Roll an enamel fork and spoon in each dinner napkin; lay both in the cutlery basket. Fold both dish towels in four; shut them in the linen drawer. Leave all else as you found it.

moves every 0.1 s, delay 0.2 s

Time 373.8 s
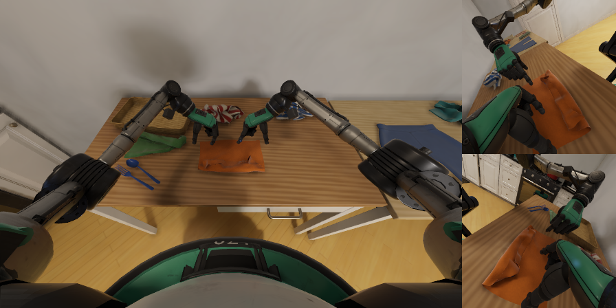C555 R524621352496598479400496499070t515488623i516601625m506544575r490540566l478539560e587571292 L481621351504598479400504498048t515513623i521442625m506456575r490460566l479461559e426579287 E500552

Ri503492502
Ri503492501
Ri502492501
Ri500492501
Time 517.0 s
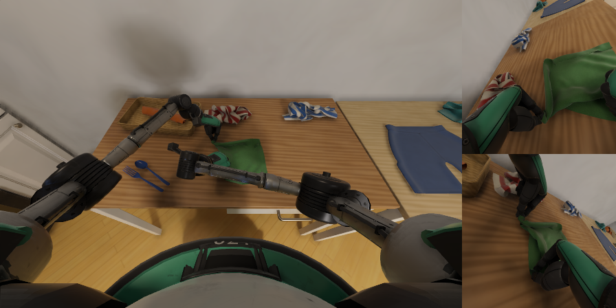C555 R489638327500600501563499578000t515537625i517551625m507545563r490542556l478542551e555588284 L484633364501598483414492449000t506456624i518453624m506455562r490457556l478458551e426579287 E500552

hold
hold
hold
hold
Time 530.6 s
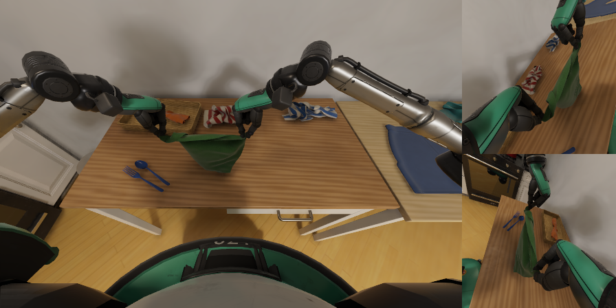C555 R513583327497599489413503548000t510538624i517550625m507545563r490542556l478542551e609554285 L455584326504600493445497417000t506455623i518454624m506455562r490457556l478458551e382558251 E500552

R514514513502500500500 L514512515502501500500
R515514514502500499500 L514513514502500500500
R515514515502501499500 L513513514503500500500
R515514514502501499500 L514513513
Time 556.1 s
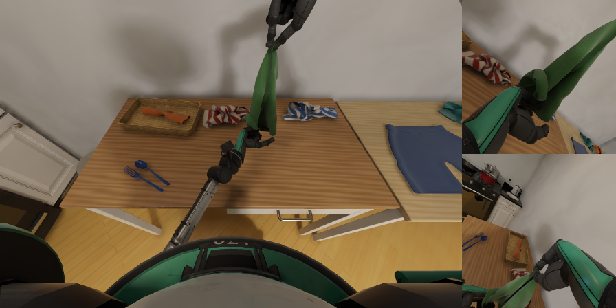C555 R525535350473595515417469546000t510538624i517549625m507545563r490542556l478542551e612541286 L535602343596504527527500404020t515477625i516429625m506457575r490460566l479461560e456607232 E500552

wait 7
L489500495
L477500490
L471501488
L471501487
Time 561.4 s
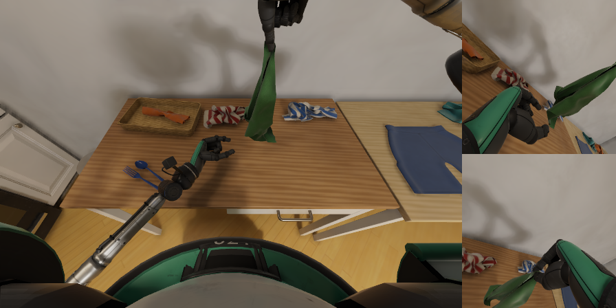C555 R525536352511596526539472588000t510539624i517549625m507545563r490542556l478542551e589522301 L501603331596504527527500404020t515477625i516429625m506457575r490460566l479461560e416598225 E500552

hold
hold
hold
hold
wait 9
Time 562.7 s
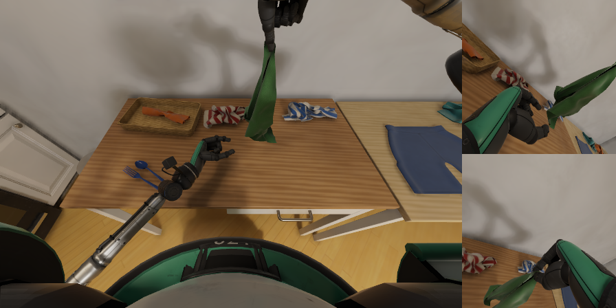C555 R525536352511596526539472588000t510539624i517549625m507545563r490542556l478542551e589522301 L501603331596504527527500404020t515477625i516429625m506457575r490460566l479461560e416598225 E500552

hold
hold
hold
hold
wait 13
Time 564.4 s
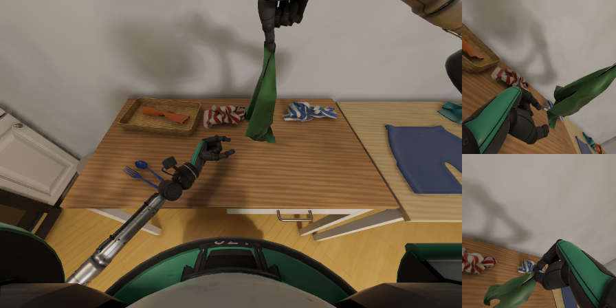C555 R525536352511596526539472588000t510539624i517549625m507545563r490542556l478542551e589522301 L501603331596504527527500404020t515477625i516429625m506457575r490460566l479461560e416598225 E500552

hold
hold
hold
hold
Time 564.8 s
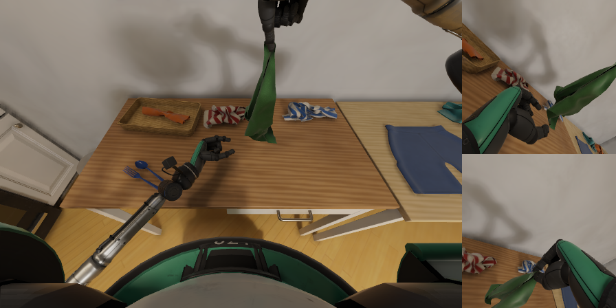C555 R525536352511596526539472588000t510539624i517549625m507545563r490542556l478542551e589522301 L501603331596504527527500404020t515477625i516429625m506457575r490460566l479461560e416598225 E500552

hold
hold
hold
hold
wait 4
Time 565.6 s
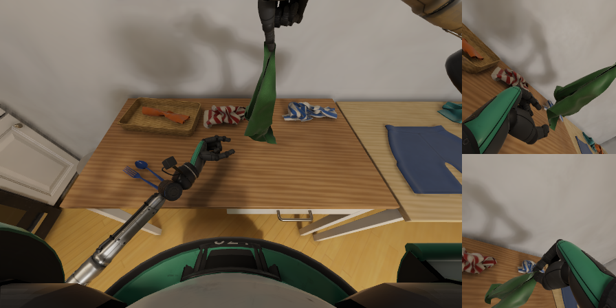C555 R525536352511596526539472588000t510539624i517548625m507545563r490542556l478542551e589522301 L501603331596504527527500404020t515477625i516429625m506457575r490460566l479461560e416598225 E500552

hold
hold
hold
hold
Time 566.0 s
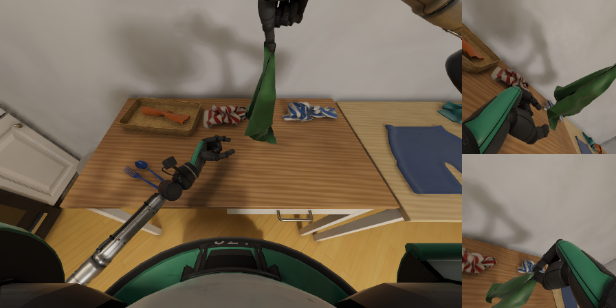C555 R525536352511596526539472588000t510539624i517548625m507545563r490542556l478542551e589522301 L501603331596504527527500404020t515477625i516429625m506457575r490460566l479461560e416598225 E500552

hold
hold
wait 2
R498503493499499500500e503494497 L493499498500501504500e500499500
R496507485e505490495 L487499496501503509500e488494496
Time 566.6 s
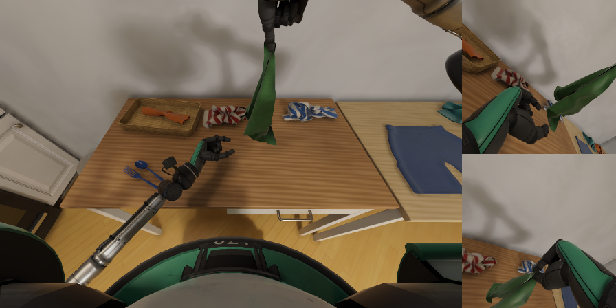C555 R525536352511596526539472588000t510539624i517548625m507545563r490542556l478542551e589522301 L501603331596504527527500404020t515477625i516429625m506457575r490460566l479461560e416598225 E500552

R494509479500498501500e506488495 L483499494501504511500e481489498
R492509478500498501500e504488495 L483499495501504511500e479487501
R493509480500498500500e504487495 L482499496501504511500
R494509481500498500500e500488496 L483498496501504511500
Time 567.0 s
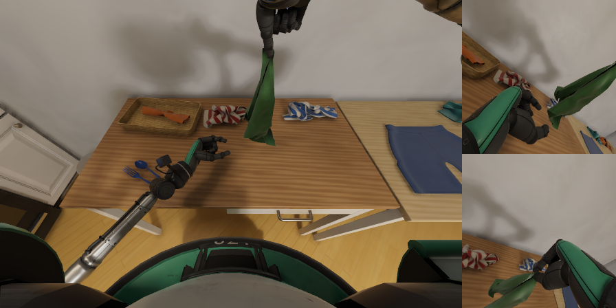C555 R523538347511596525538472588000t509539624i517548625m507545563r490542556l478542551e591519300 L497603330596514524523503403020t515477625i516429625m506457575r490460566l479461560e412596223 E500552

R494510480499498500500e500488496 L483497495501503510500
R494510479499498500500e501488496 L484497495501503510500
R495510479500498500500e500486495 L484498495502504511500
R495509480500498500500e501486495 L484499495502504511500
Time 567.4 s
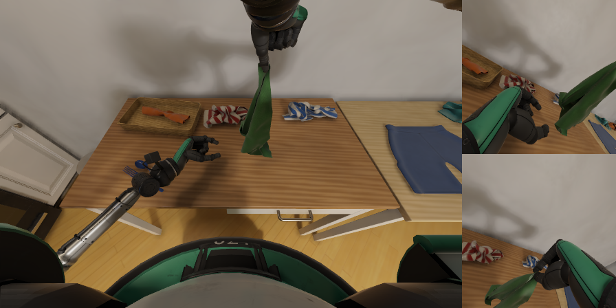C555 R521542339510596526535472589000t509539624i517548625m507545563r490542556l478542551e592514298 L489603328594528519518507402020t515477625i516429625m506457575r490460566l479461560e403590223 E500552

R495510482499498500500e498485495 L485499495501504511500
R495510483499498500500e497485495 L486499496501504510500
R495510485e496484495 L487499496501504509500
R496510487e495486496 L489501496501503509500
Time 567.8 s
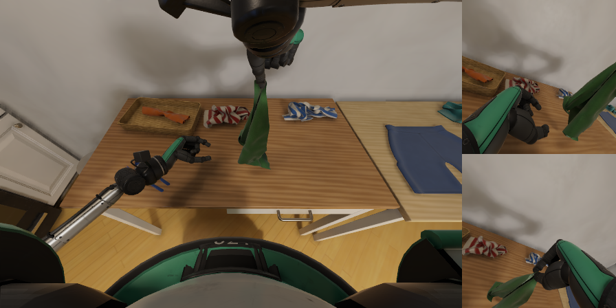C555 R519547331509596526533472590000t509539624i517548625m507545563r490542556l478542551e592508296 L483603326589542515511511401020t515477625i516429625m506457575r490460566l479461560e395583224 E500552

R496510489e494488497 L490501497501503508500
R497510491e494492499 L491501497501503508500
R497510492i503482492 L492501497501503508500
R497510494 L493501497501502508500
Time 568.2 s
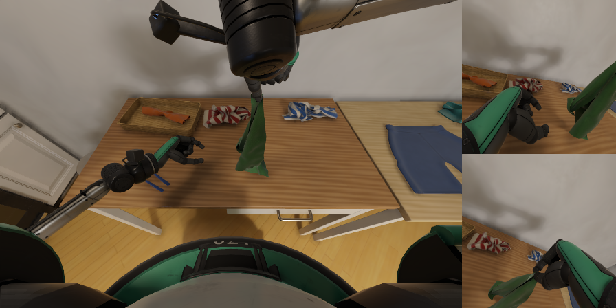C555 R517551325509596526532472591000t509539624i517548625m507545563r490542556l478542551e590502294 L478604324584553511505514401020t515477625i516429625m506457575r490460566l479461560e390576226 E500552

R497512496 L493502498500502508500
R498512499 L493502499500503508500
R499513504499498500500 L494502499501503508500
R500514508499497500500 L496502499501503508500
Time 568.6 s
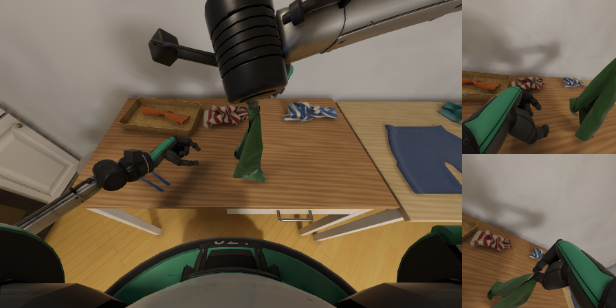C555 R516556323509596526532473591000t509539624i518548625m507545563r490542556l478542551e587503295 L474605323578562509500515401020t515477625i516429625m506457575r490460566l479461560e387572226 E500552

R500515512499497500500 L497502499501503508500
R500515514499497501500 L498502500501503508500
R500516515499497501500 L498502500501503508500
R500516516499497501500e504507501 L498502501501502508500
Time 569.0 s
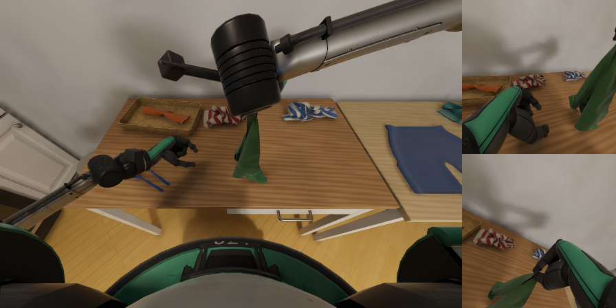C555 R515562326508596525529474592000t509539624i518548624m507545563r490542556l478542551e588506297 L472606322571570507494516401020t515477625i516429625m506457575r490460566l479461560e385569228 E500552

R500517517499497500500e503505501 L498502500501502508500
R501517517499497500500 L499502500501503508500
R501518517499495501500 L500502500501503509500
R502518518499493501500 L500501501501503509500
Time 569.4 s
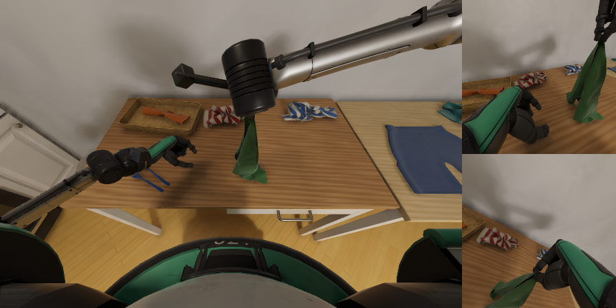C555 R515568332506597523525476594000t509539624i518548624m507545563r490542556l478542551e589509297 L471607322562578505489516402020t515477625i516429625m506457575r490460566l479461560e384568230 E500552

R503519519498493501500 L501501499500503508500
R503519520498493500500 L501501499501503508500
R503519520499493500500 L502501500501503509500
R503518520499492501500 L501502500501503509500
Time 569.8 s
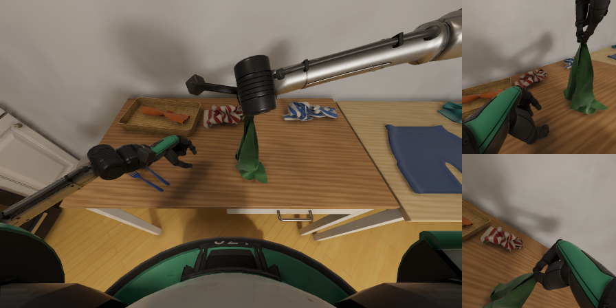C555 R516576340504598521518478596000t509539624i518547624m507545563r490542556l478542551e592513297 L470608322553585503482515403020t515477625i516429625m506457575r490460566l479461560e385569233 E500552

R504518519498492501500e507509498 L501502500501503509500
R504518519498493501500e505508499 L502502499501503509500
R504519519499493501500e505507499 L503501499501503508500
R504519519499492501500 L503500500501503508500
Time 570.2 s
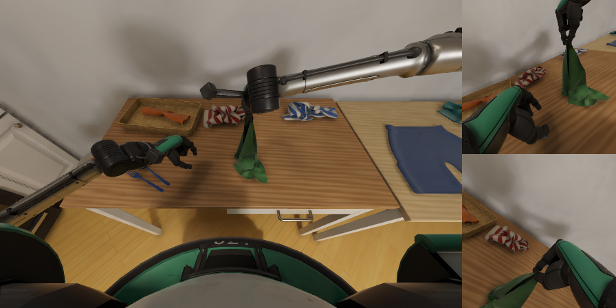C555 R517584348502598519507481598000t509539624i518547624m507545563r490542556l478542551e595518297 L470609322542591503476514404020t515477625i516429625m506457575r490460566l479461560e386570236 E500552

R505520519499491500500 L503502500501503508500
R505519519499489500500 L505501500501503508500
R505520519499488500500 L506502500501502508500
R506521519499488500500 L508502500501502509500
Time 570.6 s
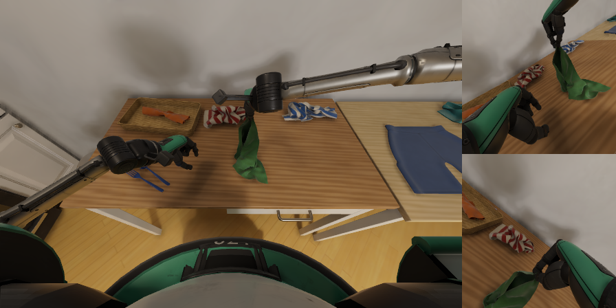C555 R518592356499599517496483598000t508540623i518546624m507545563r490542556l478542551e597521297 L471610322531595502471512405020t515477625i516429625m506457575r490460566l479461560e387573239 E500552

R506520520499488501500 L508502500500503508500
R506521519499488501500 L508502500500503508500
R506520519499488500500e498505502 L507503500501503508500
R505519518499488500500e496504503 L508502500501503508500
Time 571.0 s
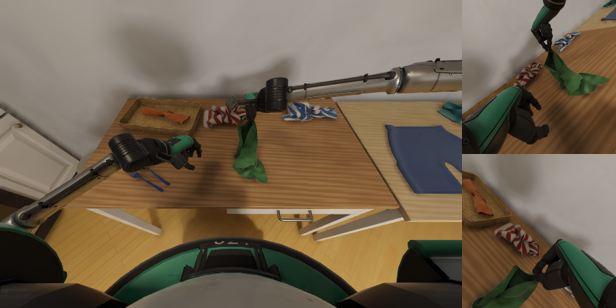C555 R520601364497599514479485597000t508541623i518545624m507545563r490542556l478542551e598526297 L474611322520598502466509406020t515477625i516429625m506457575r490460566l479461560e391578244 E500552

R505517517499488500500e494503504 L507502500501502506500
R506517515499488500500 L507501500501501505500
R507515514499487500500e494504504 L508502499500501504500
R507514513499488499500e494506504 L509501499500501504500
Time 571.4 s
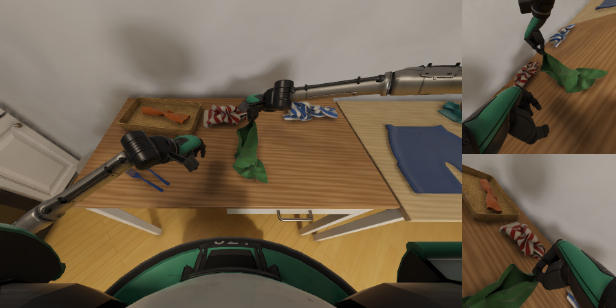C555 R522609371495599512463487592000t508541623i518545624m507545563r490542556l478542551e596527298 L476612322509600503462506408020t515477625i516429625m506457575r490460566l479461560e395581248 E500552

R507514513499488499500e494509504 L509501500500501503500
R506513512499489500500e493508504 L508501500501501503500
R504507508500493500500e496505502 L505501500501501502500
R501502503500497500500
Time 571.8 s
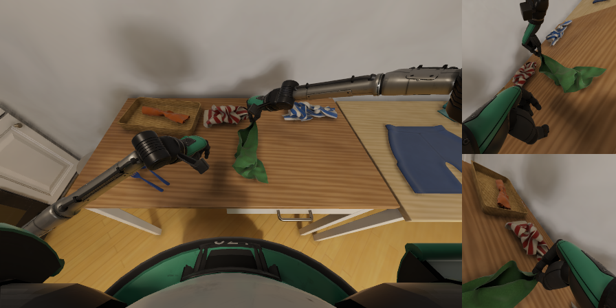C555 R525615377494599509447490584000t508541623i518544623m507545563r490542556l478542551e593530300 L479613322504600503460504408020t515477625i516429625m506457575r490460566l479461560e399584251 E500552

hold
R500499500
hold
L503500500t500503500i499497500
